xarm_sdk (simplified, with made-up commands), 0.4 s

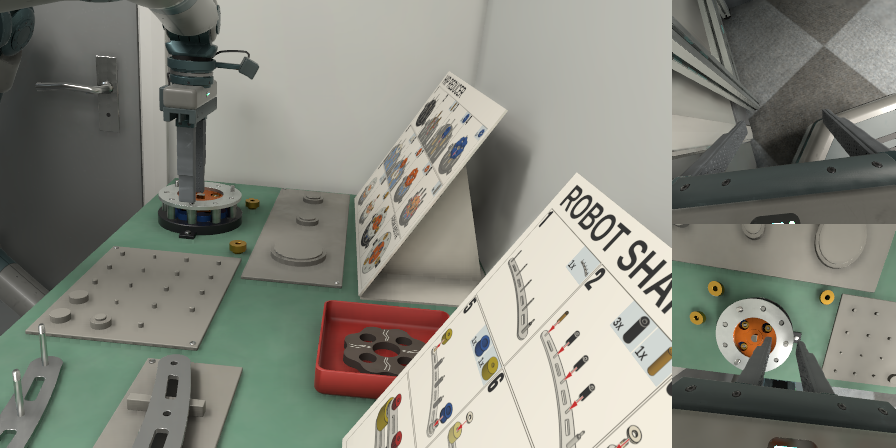R 480 49 921, 0 0 -100, 0 -100 0, 42. L 287 191 298, 44 -10 -89, -20 -98 1, 128. Camera 728 -851 1218, -2 94 -35, 100 5 8
right.set_servo_cartesian([479.5, 49.0, 920.9, -179.9, -0.1, 0.0])
right.set_gripper_position(278)
left.set_servo_cartesian([286.9, 191.4, 298.1, 179.4, -26.9, -11.2])
left.set_gripper_position(850)

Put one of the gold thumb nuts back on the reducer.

right.set_servo_cartesian([483.0, 90.0, 938.7, -180.0, 0.1, 5.4])
right.set_gripper_position(252)
left.set_servo_cartesian([286.9, 191.5, 297.9, 179.4, -27.0, -11.3])
